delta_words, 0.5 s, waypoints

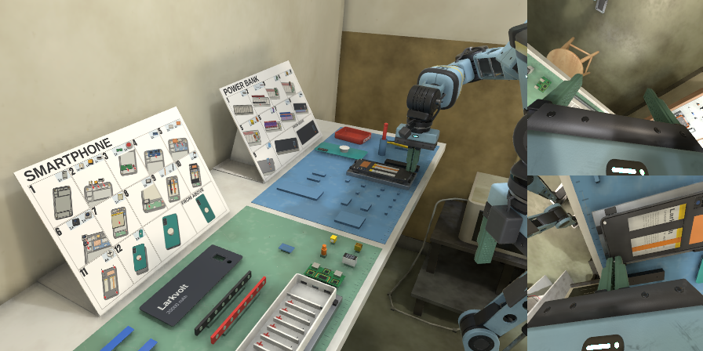R 438 558 1121, 0 100 0, -86 0 51, 3. L 317 377 416, 0 100 0, 8 0 -100, 110. Base. Camera 1418, 0 46 89, 100 0 0

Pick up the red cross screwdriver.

R right 0 open 15 L right 0 B500500500
